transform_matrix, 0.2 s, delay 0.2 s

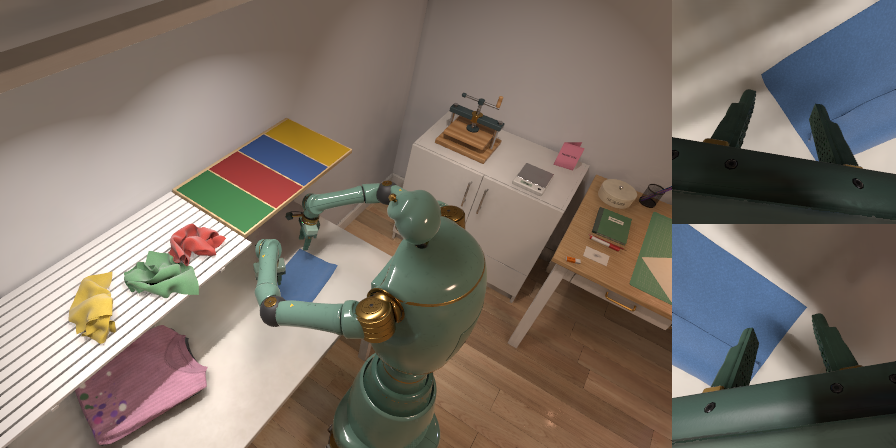R 590 -129 847, 9 15 -98, 80 -61 -3, 55. L 559 119 846, 4 -6 -100, -61 -79 2, 55. Base. Camera -199 963 2302, 36 -61 -70, -82 -57 8
right matrix: 0.600 0.796 0.085 0.590 0.781 -0.605 0.154 -0.129 0.174 -0.026 -0.984 0.847; gripper: 0.055
left matrix: 0.792 -0.609 0.042 0.559 -0.606 -0.793 -0.063 0.119 0.072 0.025 -0.997 0.846; gripper: 0.055
base: 0.000 0.000 0.000

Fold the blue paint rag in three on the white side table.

right matrix: 0.611 0.789 0.073 0.592 0.779 -0.615 0.127 -0.131 0.145 -0.021 -0.989 0.835
left matrix: 0.787 -0.616 0.032 0.563 -0.614 -0.787 -0.055 0.120 0.059 0.024 -0.998 0.834
